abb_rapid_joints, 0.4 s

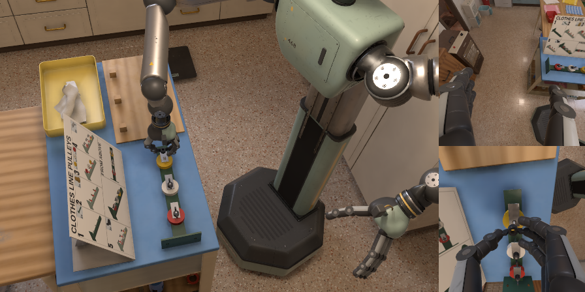R joints 78 34 -105 92 -68 -12 -12, 510 -177 108, 1 1 -100, -94 34 -1, 33, tips 0 -24 145, 23 19 145, 0 27 147, -23 18 145. L joints 50 139 -61 138 -18 14 -173, 393 476 467, 72 -15 -68, -27 -96 -7, 126, tips 0 76 145, 23 -74 147, 0 -74 147, -23 -74 147. Torso joints 943. Base. Camera 912 602 1431, -36 -43 -83, -82 56 7
T_ROB_R: MoveAbsJ [77.9,33.8,-105.1,92.4,-67.6,-11.5,-12.3], vmax, fine, tool0;
T_ROB_R: g_MoveTo 33.0;
T_ROB_R: Set_thumb [0.0,-24.0,144.6];
T_ROB_R: Set_index [23.0,19.1,145.5];
T_ROB_R: Set_middle [0.0,26.7,147.0];
T_ROB_R: Set_ring [-23.0,17.8,145.5];
T_ROB_L: MoveAbsJ [49.5,138.7,-61.0,137.6,-18.4,13.5,-172.6], vmax, fine, tool0;
T_ROB_L: g_MoveTo 126.1;
T_ROB_L: Set_thumb [0.0,75.8,144.9];
T_ROB_L: Set_index [23.0,-74.1,146.5];
T_ROB_L: Set_middle [0.0,-74.1,146.5];
T_ROB_L: Set_ring [-23.0,-74.1,146.5];
Set_torso [942.6];
Set_base [0.0,0.0,0.0];

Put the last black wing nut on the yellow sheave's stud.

T_ROB_R: MoveAbsJ [76.4,31.9,-105.4,89.6,-66.8,-11.6,-12.7], vmax, fine, tool0;
T_ROB_R: g_MoveTo 18.3;
T_ROB_R: Set_thumb [0.0,-22.6,144.0];
T_ROB_R: Set_index [23.0,22.1,146.1];
T_ROB_R: Set_middle [0.0,21.1,146.2];
T_ROB_R: Set_ring [-23.0,19.0,146.3];
T_ROB_L: MoveAbsJ [49.6,138.7,-61.1,137.6,-18.3,13.6,-172.7], vmax, fine, tool0;
Set_base [-0.1,0.0,0.0];
